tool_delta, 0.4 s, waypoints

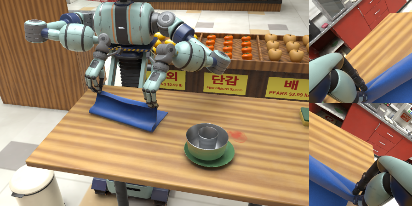R -281 624 1108, 0 100 0, -51 0 -86, 0, tips 15 36 124, 23 49 125, 3 50 125, -12 47 122. L -41 619 968, 0 100 -1, 50 1 87, 0, tips 14 -37 125, 21 -52 126, 4 -51 126, -12 -47 122. Camera 717, -2 54 84, 100 4 0

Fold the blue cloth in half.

R499451552501500500500t502518493i498490496m501496498r500501500 L501547557499500500500t502481492i500513495m501506497r500500500
